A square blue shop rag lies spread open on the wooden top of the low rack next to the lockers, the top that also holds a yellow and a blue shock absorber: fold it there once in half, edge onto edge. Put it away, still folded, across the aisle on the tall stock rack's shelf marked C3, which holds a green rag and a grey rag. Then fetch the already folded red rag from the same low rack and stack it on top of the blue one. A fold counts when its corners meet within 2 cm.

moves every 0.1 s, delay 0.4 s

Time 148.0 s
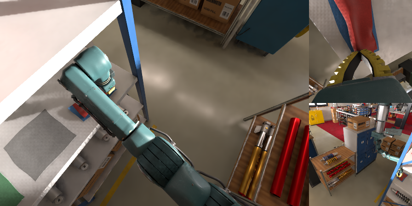C569 R447627318482597515425476562000e501584250

hold
hold
hold
R500500500
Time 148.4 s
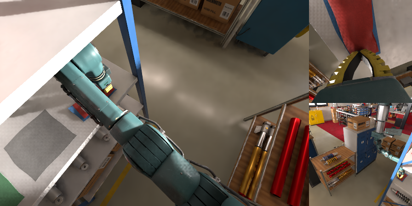C569 R445629320491599508424488563000e495577255

hold
R500501500
R500502500
R500503500
hold
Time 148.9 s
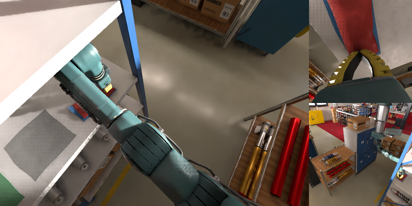C569 R446629319491599508424488563000e495577255

R500502500
R500502500
R500503500
R500503500
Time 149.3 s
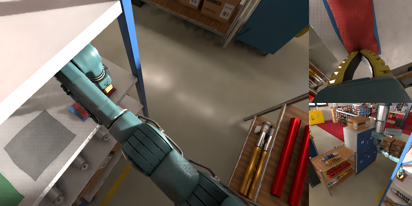C569 R446630320491599508424488563000e495577255

hold
hold
hold
hold
